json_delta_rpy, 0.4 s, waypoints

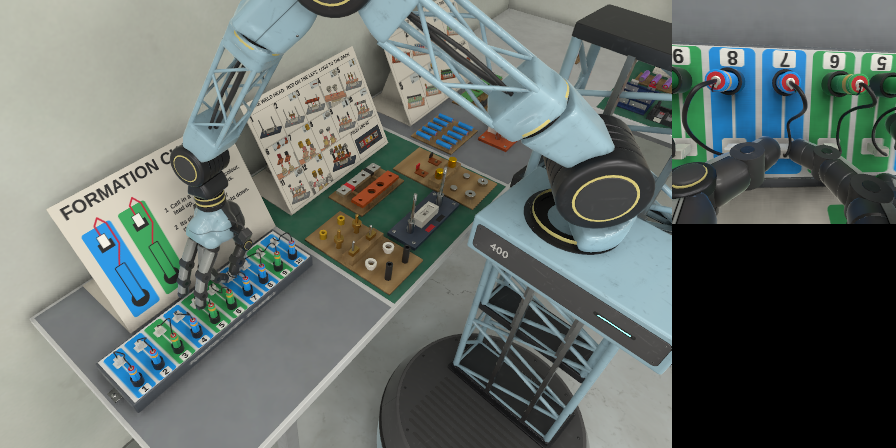R 464 -501 59, 5 16 -99, 99 10 7, 5, tips 0 -15 175, 30 95 175, 0 13 178, -30 98 175. Base. Camera 779 184 915, -48 -52 -70, -74 67 1

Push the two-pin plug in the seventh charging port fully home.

{"arm": {"position": {"x": -0.2, "y": 0.7, "z": 1.7}, "rotation": {"roll": 0.1, "pitch": 0.0, "yaw": 0.0}, "grip": 0.00, "thumb": {"thumb_x": 0.0, "thumb_y": 15.2, "thumb_z": -6.6}, "index": {"index_x": 0.0, "index_y": 0.1, "index_z": -0.1}, "middle": {"middle_x": 0.0, "middle_y": -25.5, "middle_z": -12.3}, "ring": {"ring_x": 0.0, "ring_y": -0.4, "ring_z": 0.2}}, "base": {"forward": 0.2, "left": 0.0, "turn_left": 0.0}}
